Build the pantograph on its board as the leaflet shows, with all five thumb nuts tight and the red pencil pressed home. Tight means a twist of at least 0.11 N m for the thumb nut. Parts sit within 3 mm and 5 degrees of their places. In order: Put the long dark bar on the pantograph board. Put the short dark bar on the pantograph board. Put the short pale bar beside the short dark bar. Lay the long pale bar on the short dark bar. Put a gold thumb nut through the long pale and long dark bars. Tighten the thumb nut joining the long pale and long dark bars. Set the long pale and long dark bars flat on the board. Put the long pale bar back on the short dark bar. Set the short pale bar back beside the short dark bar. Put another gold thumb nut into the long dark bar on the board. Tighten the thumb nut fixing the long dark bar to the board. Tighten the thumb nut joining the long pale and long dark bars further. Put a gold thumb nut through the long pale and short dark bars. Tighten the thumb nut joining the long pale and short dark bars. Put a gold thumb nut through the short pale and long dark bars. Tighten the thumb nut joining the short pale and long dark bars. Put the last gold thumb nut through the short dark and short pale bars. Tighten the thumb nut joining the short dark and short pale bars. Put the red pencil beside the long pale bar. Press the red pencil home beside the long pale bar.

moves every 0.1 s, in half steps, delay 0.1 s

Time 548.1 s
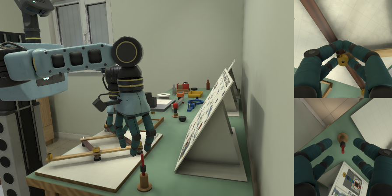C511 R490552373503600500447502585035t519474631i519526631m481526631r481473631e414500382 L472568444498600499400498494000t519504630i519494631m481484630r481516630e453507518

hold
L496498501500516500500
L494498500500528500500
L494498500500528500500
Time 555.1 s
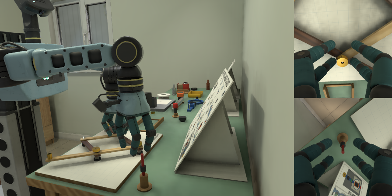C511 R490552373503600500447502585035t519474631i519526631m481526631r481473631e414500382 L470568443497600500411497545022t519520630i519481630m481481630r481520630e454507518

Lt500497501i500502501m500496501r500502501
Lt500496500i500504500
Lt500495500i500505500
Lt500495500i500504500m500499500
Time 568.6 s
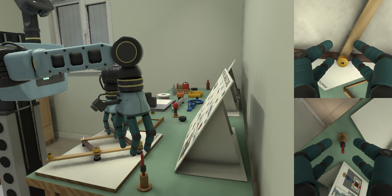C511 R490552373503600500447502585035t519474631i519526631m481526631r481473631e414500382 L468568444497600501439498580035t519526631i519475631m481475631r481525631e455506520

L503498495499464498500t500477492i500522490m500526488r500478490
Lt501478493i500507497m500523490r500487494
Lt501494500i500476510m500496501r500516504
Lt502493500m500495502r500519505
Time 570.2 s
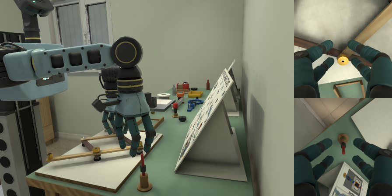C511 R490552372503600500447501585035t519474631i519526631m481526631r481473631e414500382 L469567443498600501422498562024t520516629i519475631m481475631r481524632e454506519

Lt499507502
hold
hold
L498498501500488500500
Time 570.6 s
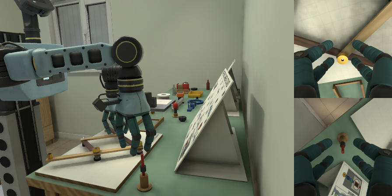C511 R490552373503600500447502585035t519474631i519526631m481526631r481473631e414500382 L469567444498600500421498562032t519524631i519475631m481475631r481524632e454506519

L501498502500474500500
L503498501500462500500
L504498501500456500500
L504498499500454500500
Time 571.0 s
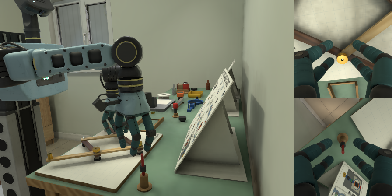C511 R490552373503600500447502585035t519474631i519526631m481526631r481473631e414500382 L470567444497600500413498549033t519524631i519475631m481475631r481524632e454506519

L504498499500454500500
L504498501500454500500e496510493
L504500501498454501500
L505500503498454501500
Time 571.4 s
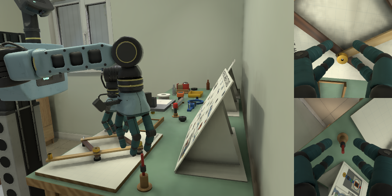C511 R490552373503600500447502585035t519474631i519526631m481526631r481473631e414500382 L470566444497600500403497524033t519524631i519475631m481475631r481524632e454506518

L507498502499454498500
L507498502499454498500
L505500503499454498500i500501500m500501500
L503502503500464500500
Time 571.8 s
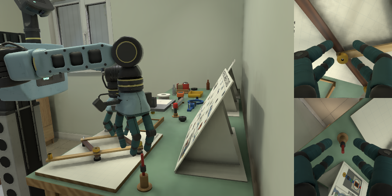C511 R490552373503600500447502585035t519474631i519526631m481526631r481473631e414500382 L472566444498600498400498497033t519524631i519475631m481475631r481524632e454507518

L503504503m500501500r500499500
L501504502
L498506501502498499500
hold
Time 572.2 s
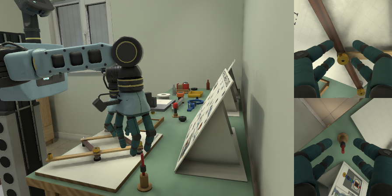C511 R490552373503600500447502585035t519474631i519526631m481526631r481473631e414500382 L472567444498600498401497485032t519524631i519476631m481476631r481524631e453507518

L498502501
hold
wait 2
Lt500499500i500502500m500502500r500497499
L499500503t500494498i500508498m500509497r500490497
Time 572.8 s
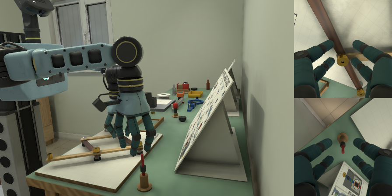C511 R490552373503600500447502585035t519474631i519526631m481526631r481473631e414500382 L472568444498600499401498484032t519524631i519476631m481476631r481524631e453507517

Lt500487496i500519494m500520493r500480493
Lt500496500i500504500m500504500r500496500
Lt500499502i500501502m500496502r500504502
Lt500500502i500499503
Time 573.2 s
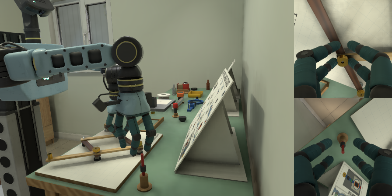C511 R490552373503600500447502585035t519474631i519526631m481526631r481473631e414500382 L472568444498600499401498484011t519515629i519488628m481482630r481517630e453508517

L498500501t500497501
Lt500496500i500504500
Lt499495500i500504500
Lt499495500i500504500r500501500
Lt500495500i500504500
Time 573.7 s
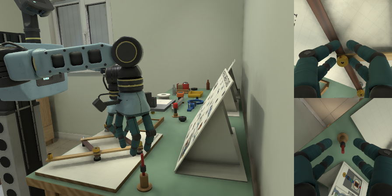C511 R490552373503600500447502585035t519474631i519526631m481526631r481473631e414500382 L472568443498600499401498485008t519512631i519488631m481479631r481519631e453507517

Lt500495500i500504500
Lt500495500i500504500
Lt500499499i500502499m500504499r500498499
Lt500490495i500515493m500518494r500484495
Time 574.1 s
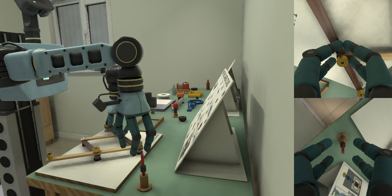C511 R490552373503600500447502585035t519474631i519526631m481526631r481473631e414500382 L472568443498600499401498485000t518507631i519492631m481479631r481519631e453508517

Lt500483490i500527484m500530487r500472487
Lt500479487i500531478m500533482r500467482
hold
Lt500480488i500530479
hold
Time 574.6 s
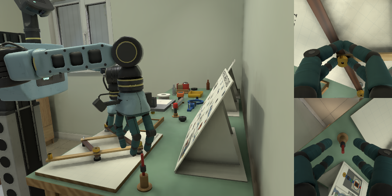C511 R490552373503600500447502585035t519474631i519526631m481526631r481473631e414500382 L472568443498600499401498484000t518504630i519495630m481483630r481515630e453508517

L499498503
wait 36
L497498503500502500500
L494498502500516500500
L494498502500530500500
L494498502500530500500
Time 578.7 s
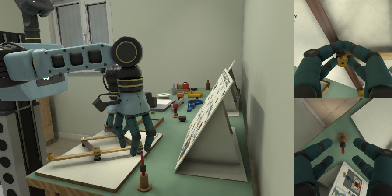C511 R490552373503600500447502585035t519474631i519526631m481526631r481473631e414500382 L472568443498600499401498486000t518504630i519495630m481483630r481515630e453508517

hold
Lr500470483
hold
hold
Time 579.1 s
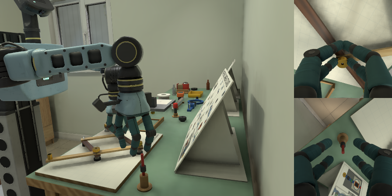C511 R490552373503600500447502585035t519474631i519526631m481526631r481473631e414500382 L472568443498600500400498499000t518504630i519495630m481484630r481515630e453507517

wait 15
L496498506498516501500
L494498506498530501500
L494498506500530500500
hold
hold
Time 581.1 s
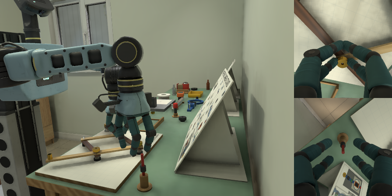C511 R490552373503600500447501585035t519474631i519526631m481526631r481473631e414500382 L471568443497600499400497509000t518504630i519495630m481484630r481515630e453507517

hold
hold
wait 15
L497498505500514500500
L496498508500526500500
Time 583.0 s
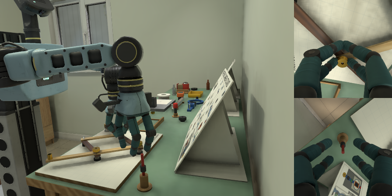C511 R490552373503600500447502585035t519474631i519526631m481526631r481473631e414500382 L471568443497600500401498513000t518504630i519495630m481484630r481515630e453507517

L496498508500526500500
hold
hold
hold
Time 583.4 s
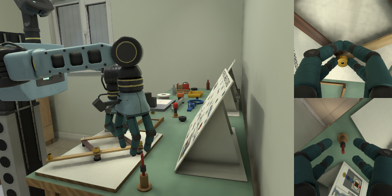C511 R490552373503600500447502585035t519474631i519526631m481526631r481473631e414500382 L471568444497600500403497525000t518504630i519495630m481484630r481515630e453507518

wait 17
L497498503499512498500
L495500504499522498500
L495500504500522500500
hold
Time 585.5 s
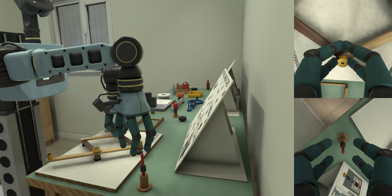C511 R490552373503600500447502585035t519474631i519526631m481526631r481473631e414500382 L470568444498600500405498530000t518504630i519495630m481484630r481515630e453507518

hold
hold
hold
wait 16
L497498503498512501500
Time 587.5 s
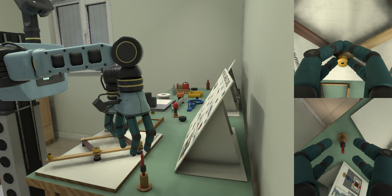C511 R490552373503600500447502585035t519474631i519526631m481526631r481473631e414500382 L470568444497600501406497535000t518504630i519495630m481484630r481515630e453507518

L497498503498520501500
hold
L497498503499512498500
hold
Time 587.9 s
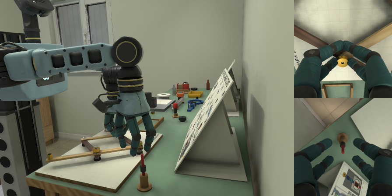C511 R490552373503600500447502585035t519474631i519526631m481526631r481473631e414500382 L470568444497600500409497542000t518504630i519495630m481484630r481515630e454507518

hold
hold
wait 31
L499498504500510500500
L497498505500518500500
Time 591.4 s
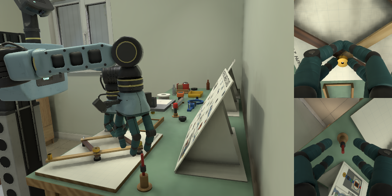C511 R490552373503600500447502585035t519474631i519526631m481526631r481473631e414500382 L470568444498600500410498543000t518504630i519495630m481484630r481515630e454507518

L497498505500518500500
L497498505500512500500
hold
L499498503
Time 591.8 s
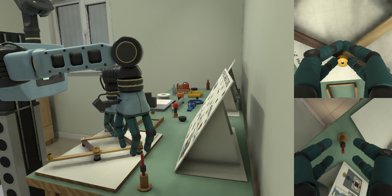C511 R490552373503600500447502585035t519474631i519526631m481526631r481473631e414500382 L470568444498600500414498550000t518504630i519495630m481484630r481515630e454507519

hold
Lr500469482
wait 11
Lt500485491i500525483m500528485r500473486
Lt500500497i500507494m500513494r500488494
Lt500516501i500487500m500497500r500504500
Lt500519502i500480502m500492501r500509501
Lt500516502m500491501r500510501
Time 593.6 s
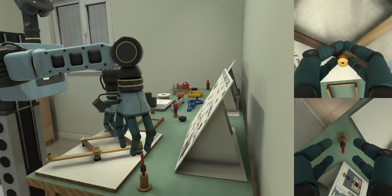C511 R490552373503600500447502585035t519474631i519526631m481526631r481473631e414500382 L470568444498600501414498551000t518509629i519494629m481483630r481517630e454507519

Li500489501
Lm500497500r500503500
hold
Lr500499500
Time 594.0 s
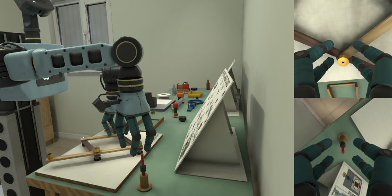C511 R490552373503600500447502585035t519474631i519526631m481526631r481473631e414500382 L470568444498600501414498551033t518525631i519476631m481475631r481526631e454507519

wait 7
L499482504t500501500i500499500m500499500r500501500
L499468504500498500500
L501466510500484500500i500499500
L501474516500468500500
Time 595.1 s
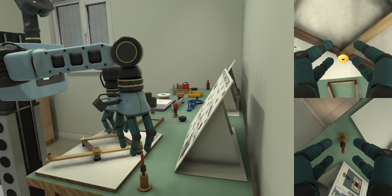C511 R490552373503600500447502585035t519474631i519526631m481526631r481473631e414500382 L470565444498600501414498551035t518526631i519475631m481474631r481526631e454506519

L503484522500456500500
L506488525500452500500
L507492527500452500500
L505494528500452500500
